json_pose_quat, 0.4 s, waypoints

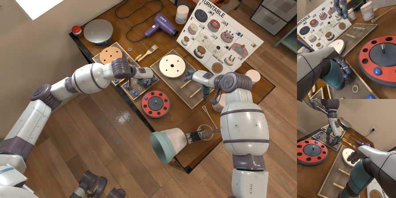R 899 -215 903, 1 0 -100, 38 92 0, 119, tips 21 -14 151, 30 130 153, 6 130 154. L 842 60 782, 0 0 -100, -82 57 0, 12, tips 21 -41 153, 34 -71 154, 9 -75 154. Base. Camera 481 -184 1695, 29 18 -94, 51 -86 -1
{"right": {"position": [0.899, -0.215, 0.903], "rotation": [0.003, 0.194, 0.981, 0.000], "gripper": 0.119, "thumb": [0.021, -0.014, 0.151], "index": [0.030, 0.130, 0.153], "middle": [0.006, 0.130, 0.154]}, "left": {"position": [0.842, 0.060, 0.782], "rotation": [0.001, 0.466, -0.885, -0.002], "gripper": 0.012, "thumb": [0.021, -0.041, 0.153], "index": [0.034, -0.071, 0.154], "middle": [0.009, -0.075, 0.154]}, "base": [0.000, 0.000, 0.000]}

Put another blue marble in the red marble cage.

{"right": {"thumb": [0.022, -0.014, 0.152], "index": [0.030, 0.130, 0.154]}, "left": {"position": [0.842, 0.060, 0.788], "rotation": [0.001, 0.466, -0.885, -0.001], "gripper": 0.000, "thumb": [0.022, -0.046, 0.152], "index": [0.033, -0.069, 0.154], "middle": [0.009, -0.074, 0.154]}}
